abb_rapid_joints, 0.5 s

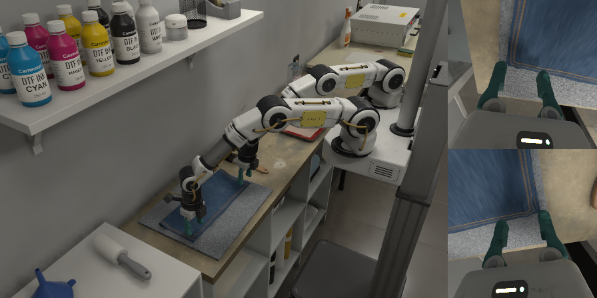R joints -52 76 -3 53 0 47 54, 421 244 60, 9 3 -100, -4 -100 -3, 48. L joints 44 72 -1 60 2 47 -48, 434 553 60, 1 1 -100, -4 -100 -1, 48. Torso joints 741. Camera -163 1255 961, 46 -69 -55, -84 -54 -3
T_ROB_R: MoveAbsJ [-51.9,76.1,-2.9,52.5,-0.2,46.8,53.5], vmax, fine, tool0;
T_ROB_R: g_MoveTo 47.5;
T_ROB_L: MoveAbsJ [44.2,72.4,-1.3,59.7,1.6,47.3,-47.9], vmax, fine, tool0;
T_ROB_L: g_MoveTo 48.0;
Set_torso [741.2];

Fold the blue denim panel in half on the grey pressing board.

T_ROB_R: MoveAbsJ [-50.1,65.7,-1.0,59.8,1.1,49.4,51.2], vmax, fine, tool0;
T_ROB_L: MoveAbsJ [44.1,62.5,-1.4,65.7,1.4,50.8,-47.8], vmax, fine, tool0;
